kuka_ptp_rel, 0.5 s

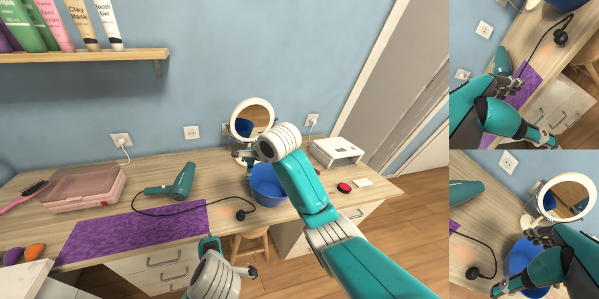R joints 43 24 -16 109 26 -103 39, 402 -143 282, 1 20 -98, 98 -20 -3, 63, tips 10 -8 81, 14 69 82, 3 70 83, -8 70 80, -19 69 68. L joints 6 1 -52 119 -26 -95 45, 253 -26 145, 0 0 -100, -100 0 0, 63, tips 10 8 81, 14 -69 82, 3 -70 83, -8 -70 80, -19 -69 68. Torso joints 434. Head -12 37. Camera 116 -20 579, 78 -17 -60, -21 -98 0

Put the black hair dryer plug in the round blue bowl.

R: PTP_REL {A1 0.22, A2 -0.09, A3 0.64, A4 1.48, A5 -0.14, A6 -0.94, A7 0.00}
L: PTP_REL {A1 0.17, A2 0.09, A3 -0.41, A4 0.72, A5 -0.71, A6 -0.19, A7 0.01}
SET_torso({t1 -45.2})
